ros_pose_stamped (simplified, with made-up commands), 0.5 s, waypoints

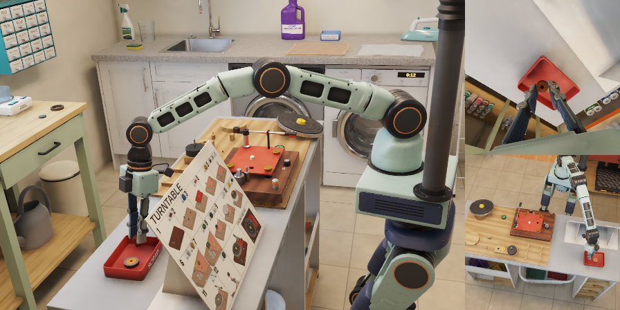R 618 411 72, 6 19 -98, -94 35 1, 26. Base. Camera -154 1291 803, 43 -80 -42, -89 -45 -6
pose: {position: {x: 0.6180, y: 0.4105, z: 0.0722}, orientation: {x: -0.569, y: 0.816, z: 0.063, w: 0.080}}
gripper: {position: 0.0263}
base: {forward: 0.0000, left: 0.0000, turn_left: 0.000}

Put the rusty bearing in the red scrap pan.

pose: {position: {x: 0.6174, y: 0.4118, z: 0.0437}, orientation: {x: -0.569, y: 0.816, z: 0.063, w: 0.080}}
gripper: {position: 0.0152}
base: {forward: 0.0001, left: -0.0002, turn_left: 0.000}
